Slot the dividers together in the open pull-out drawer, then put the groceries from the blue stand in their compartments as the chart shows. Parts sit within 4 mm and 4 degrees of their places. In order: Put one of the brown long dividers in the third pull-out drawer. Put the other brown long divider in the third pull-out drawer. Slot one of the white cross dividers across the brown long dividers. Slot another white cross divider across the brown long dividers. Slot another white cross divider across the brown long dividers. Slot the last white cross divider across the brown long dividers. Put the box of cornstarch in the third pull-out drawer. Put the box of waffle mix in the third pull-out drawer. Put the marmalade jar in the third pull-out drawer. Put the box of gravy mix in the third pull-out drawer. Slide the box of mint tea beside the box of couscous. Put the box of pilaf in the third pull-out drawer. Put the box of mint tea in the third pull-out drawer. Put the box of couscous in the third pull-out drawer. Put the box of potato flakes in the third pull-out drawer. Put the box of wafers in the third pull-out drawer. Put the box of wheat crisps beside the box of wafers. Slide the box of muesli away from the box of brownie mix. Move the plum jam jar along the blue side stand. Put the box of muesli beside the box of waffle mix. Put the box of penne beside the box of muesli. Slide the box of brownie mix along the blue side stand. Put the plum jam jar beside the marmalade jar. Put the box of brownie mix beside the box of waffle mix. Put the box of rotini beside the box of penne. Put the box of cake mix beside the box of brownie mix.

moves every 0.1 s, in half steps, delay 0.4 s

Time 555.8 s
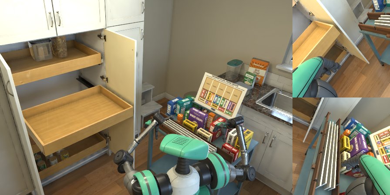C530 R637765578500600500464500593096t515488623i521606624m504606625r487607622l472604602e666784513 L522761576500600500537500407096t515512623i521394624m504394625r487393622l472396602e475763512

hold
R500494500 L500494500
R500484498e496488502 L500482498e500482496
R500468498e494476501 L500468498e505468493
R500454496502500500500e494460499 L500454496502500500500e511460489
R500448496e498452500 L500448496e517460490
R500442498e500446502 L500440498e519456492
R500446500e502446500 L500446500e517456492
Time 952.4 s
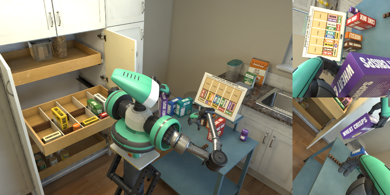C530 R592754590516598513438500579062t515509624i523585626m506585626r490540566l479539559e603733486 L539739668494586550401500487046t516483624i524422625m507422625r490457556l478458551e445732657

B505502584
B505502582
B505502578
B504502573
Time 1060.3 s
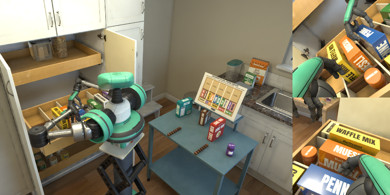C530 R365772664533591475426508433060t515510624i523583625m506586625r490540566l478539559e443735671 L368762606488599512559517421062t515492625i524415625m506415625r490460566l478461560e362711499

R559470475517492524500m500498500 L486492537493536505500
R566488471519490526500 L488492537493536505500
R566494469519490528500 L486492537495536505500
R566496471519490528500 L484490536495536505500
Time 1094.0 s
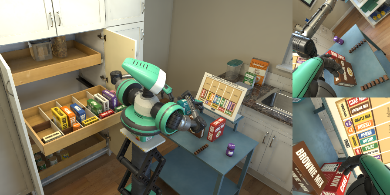C530 R619779670536587465568502573066t515506624i523587625m506587625r490540566l478539559e598745582 L552753678513598517421500561069t515495625i524411625m507411625r490460566l479461560e445714693

hold
hold
R500500500500500500500
hold
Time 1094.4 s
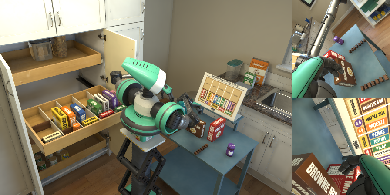C530 R619791677533586462575501566066t515506624i523587625m506587625r490540566l478539559e588743593 L551754679513598516421500561069t515495625i524411625m507411625r490460566l479461560e445714693

hold
R500498500
hold
R500498500
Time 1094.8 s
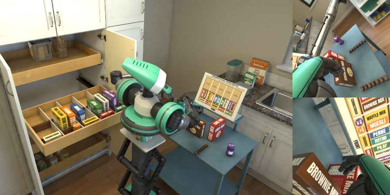C530 R619791676533587462575500566066t515506624i523587625m506587625r490540566l478539559e589743593 L552754678513598516421500561069t515495625i524411625m507411625r490460566l479461560e445714693

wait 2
R500518500e500498500
R502538498e500498502
R502548498e500496504
R500544500e497496506
R500540500e497496506
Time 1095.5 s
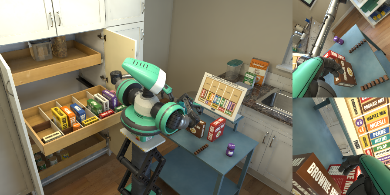C530 R619791677533587462575500567066t515506624i523587625m506587625r490540566l478539559e588743593 L552754678513598516421500561069t515495625i524411625m507411625r490460566l479461560e445714693

R500534500e497494506
R500520500
R500506500
hold
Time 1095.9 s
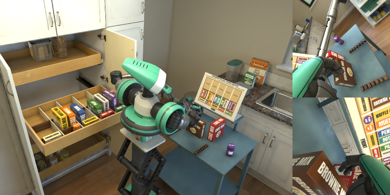C530 R619800676533586462575500567066t515506624i523587625m506587625r490540566l478539559e588742594 L552754678513598516421500561069t515495625i524411625m507411625r490460566l479461560e445714693

hold
Rt500506500i500495500m500495500
hold
Rt500506500i500495500m500495500
Rt500505500i500495500m500495500
